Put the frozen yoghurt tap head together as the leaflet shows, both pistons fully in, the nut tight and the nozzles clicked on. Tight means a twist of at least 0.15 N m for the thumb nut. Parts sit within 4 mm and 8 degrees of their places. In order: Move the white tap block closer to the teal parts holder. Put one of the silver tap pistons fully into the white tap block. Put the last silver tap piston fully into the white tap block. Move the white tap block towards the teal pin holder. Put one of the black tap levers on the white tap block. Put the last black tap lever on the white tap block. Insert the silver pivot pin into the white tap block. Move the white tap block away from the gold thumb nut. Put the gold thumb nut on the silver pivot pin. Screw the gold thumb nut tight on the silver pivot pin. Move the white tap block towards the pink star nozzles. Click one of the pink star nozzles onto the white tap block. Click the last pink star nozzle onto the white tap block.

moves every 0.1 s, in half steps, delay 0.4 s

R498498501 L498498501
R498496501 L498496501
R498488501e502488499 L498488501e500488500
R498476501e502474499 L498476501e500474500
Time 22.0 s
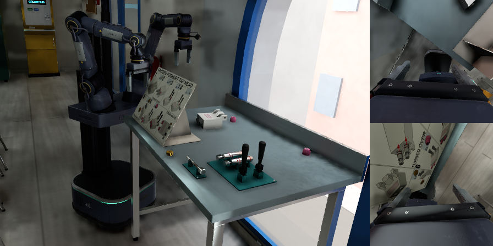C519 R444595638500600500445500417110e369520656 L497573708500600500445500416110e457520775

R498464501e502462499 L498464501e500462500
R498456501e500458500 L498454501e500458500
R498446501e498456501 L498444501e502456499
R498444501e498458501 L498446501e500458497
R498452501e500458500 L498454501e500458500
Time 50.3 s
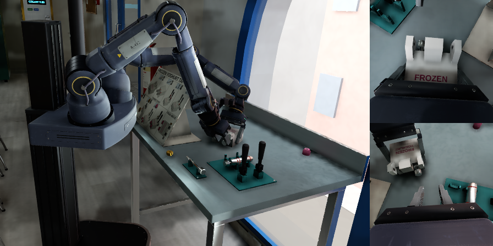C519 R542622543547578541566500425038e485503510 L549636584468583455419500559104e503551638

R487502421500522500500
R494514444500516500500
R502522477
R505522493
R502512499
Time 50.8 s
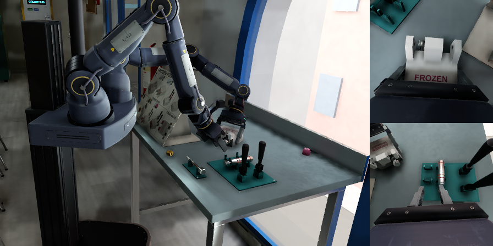C519 R537619520554578530548500412038e481498503 L549636584468583455419500559104e503551638

R497504500
R496500501
hold
hold
hold
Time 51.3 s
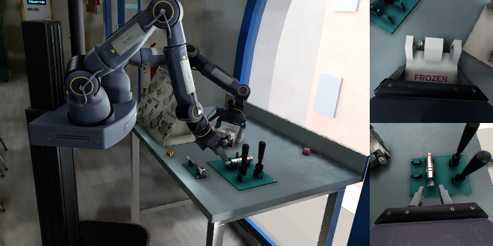C519 R538623514555579528544501410038e484502503 L549636584468583455419500559104e503551638

hold
hold
R498498501
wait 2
R498500501500502500500
R504514505
R511526506
R512528508
R511524506
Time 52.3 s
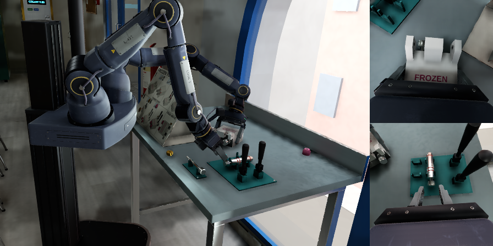C519 R538623515556579527543501410038e484502504 L549636584468583455419500559104e503551638

R511522506
R511520506e514522517
R511518506e513520518
R511516506500500500462e511518509
R505508503e507512502
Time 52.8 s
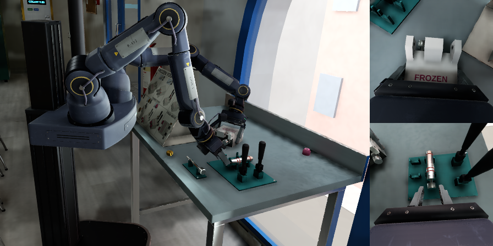C519 R541630517556579527543501410038e489508506 L549636584468583455419500559104e503551638

Re503504500
hold
hold
hold
R497496500
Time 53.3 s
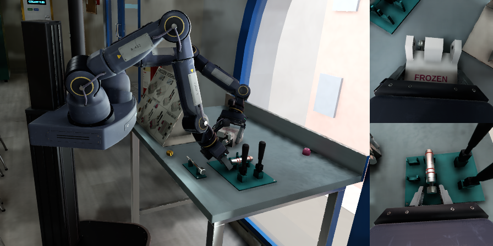C519 R544634518555579527543501410037e491512509 L549636584468583455419500559104e503551638

R497476500
R497454505
R480450525499490498500
R458466549499478498500
R442488574500470500500
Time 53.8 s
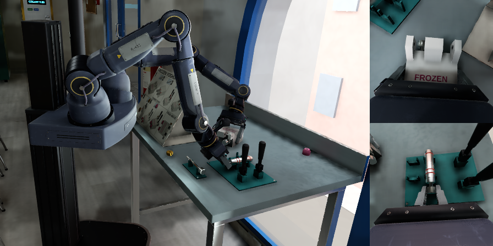C519 R544631518555579527543501410023e490510508 L549636584468583455419500559104e503551638

R431506589502464499500
R425518591502460499500
R427520587500462500500
R436518582500466500500e505516546
R450518577502470499500e506520547
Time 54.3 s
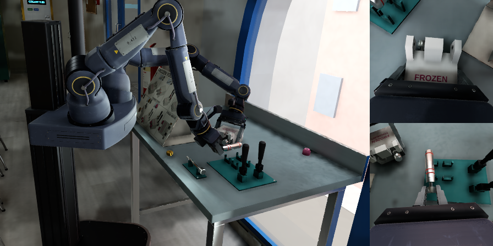C519 R530626536548579539564500423023e485503513 L549636584468583455419500559104e503551638

R480524557500482500500e510528539
R506530540
R518520530
R517508525502500499500
R510500515
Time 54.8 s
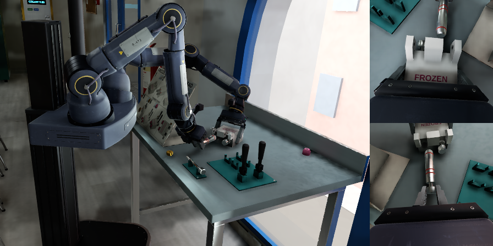C519 R519632554536579549581500441023e487508525 L549636584468583455419500559104e503551638

R502498506
R500496500
hold
R499496498
hold
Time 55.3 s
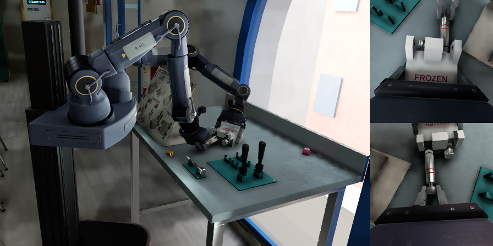C519 R522635560536579549581500441023e488511528 L549636584468583455419500559104e503551638

hold
R499498498
hold
R500498500502498499500
R503498500503498497500
R505498506
R508498512
R510496515
R510496515
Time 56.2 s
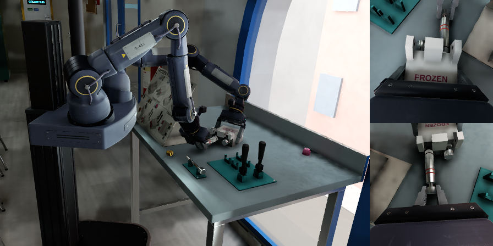C519 R523635560536579550581500442023e488512527 L549636584468583455419500559104e503551638

R513496518
R515496521
R515496524
R515498524
R515498524
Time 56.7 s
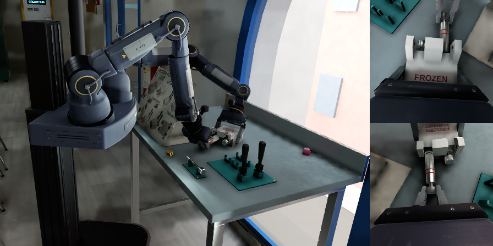C519 R526635564536578551582500442023e489512528 L549636584468583455419500559104e503551638

R515496527e504508505
R517496525e504510505
R517498523e506512500
R514500522e506512500
R513500521e505512503
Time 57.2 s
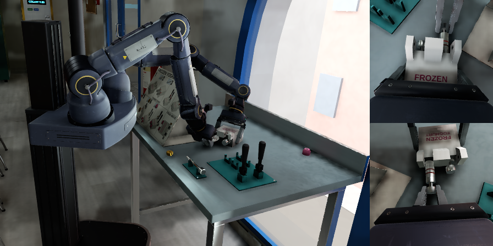C519 R531635571536578551581500442023e489514530 L549636584468583455419500559104e503551638

R515500521e507514502
R514500519e509514498
R512500516e507512496
R509498513e506510498
R504498507e503506497
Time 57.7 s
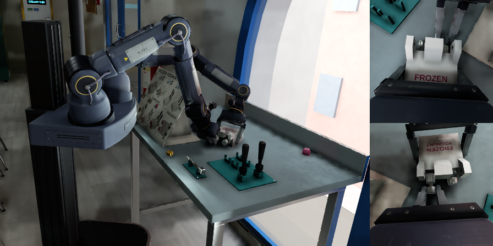C519 R536635577536578551582500442023e490516531 L549636584468583455419500559104e503551638

Re503506497
Re503506497
Re504506499
Re504506499
Re503506500
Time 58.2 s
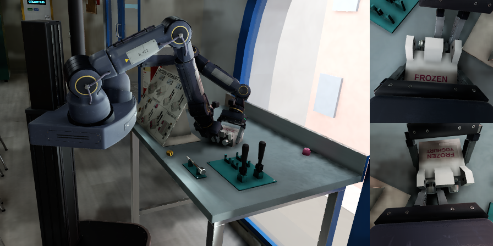C519 R537635580536578550581500442023e491517531 L549636585468584455419500559104e503551638

R503498503502498499514
R503498503502498499511
hold
R500500503500500500500
R496496498
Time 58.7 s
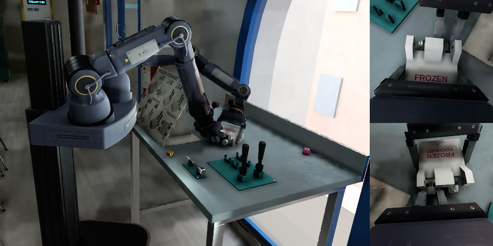C519 R537635580536578551582500442023e491517530 L549636585468584455419500559104e503551638

R488480486e493484495
R482462473500500500508
R482446458498504501500
R487438445497510503500 L497496497
R501438428492520507500 L499480498500498500500
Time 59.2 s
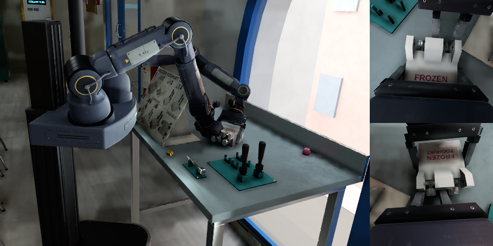C519 R537632579536578551582500442034e490516530 L549636585468584456419500559103e503551638

R513444414489528509500 L502464496500492500500
R520442404485532510500 L512452487500476500500
R517442401485534510500 L523450478500458500500
R514444400486530512500 L530458471499444498500
R513450402485526516500 L534466468499434498500
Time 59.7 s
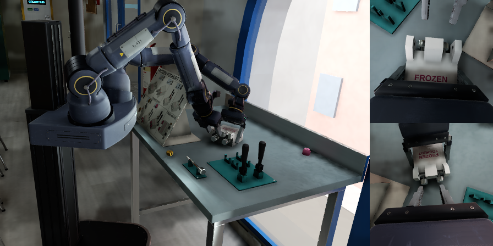C519 R537618563539582542573500432042e484502514 L549634584469584455418500557104e503549638

R522454397486522520500 L535468467500430500500
R526462401486516523500 L535468467500430500500
R530468397485512526500 L538470467499430498500
R529470396486510530500 L536470469499430498500
R527472397486508530500 L536472471500432500500
